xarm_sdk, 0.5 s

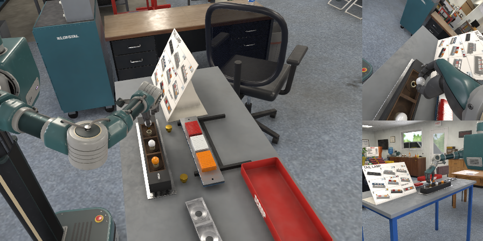R 481 57 93, 0 0 -100, -13 99 0, 18, tips 16 31 123, 24 64 125, 7 65 124, -10 41 57, -22 41 51. Base. Camera 569 -887 828, 4 78 -62, 99 -9 -5
arm.set_servo_cartesian([481.0, 57.2, 93.0, -179.8, 0.2, -172.7])
arm.set_gripper_position(160)
arm.move_thumb(15.6, 31.3, 123.4)
arm.move_index(23.7, 64.2, 124.8)
arm.move_middle(6.8, 64.6, 124.2)
arm.move_ring(-9.9, 40.9, 56.6)
arm.move_little(-21.6, 41.1, 51.4)
base.move(0.0, 0.0, 0.0)

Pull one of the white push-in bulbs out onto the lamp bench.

arm.set_servo_cartesian([563.8, 25.9, 92.6, -179.7, 0.1, -172.7])
arm.set_gripper_position(29)
arm.move_thumb(18.5, 59.3, 111.6)
arm.move_index(21.6, 49.2, 119.5)
arm.move_middle(5.9, 50.8, 118.1)
arm.move_ring(-9.9, 41.9, 56.2)
arm.move_little(-21.2, 41.1, 51.2)
base.move(-0.1, 0.0, 0.0)
